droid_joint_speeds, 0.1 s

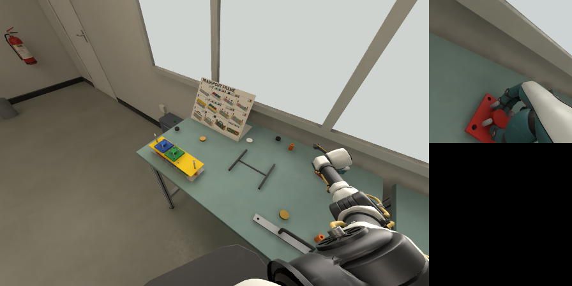R joints 10 49 43 17 -47 65, 299 -767 846, 0 0 -100, 16 -99 0, 23, tips 15 29 123, 23 68 125, 6 67 124, -10 40 63, -21 39 57. Torso joints 453. Base. Head -22 45. Camera 66 -38 1558, 66 -26 -71, -37 -93 0

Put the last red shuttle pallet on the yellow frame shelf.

[-0.50, 0.17, 0.89, 0.14, -0.45, 0.37, 0.92, 0.000, 0.000, 0.000, 0.000, 0.000, 0.000, 0.000, 0.000, 0.000, 0.000, 0.000, 0.000, 0.000, 0.000, 0.000, 0.000, 0.000, 0.000, 0.00, 0.00, 0.00]
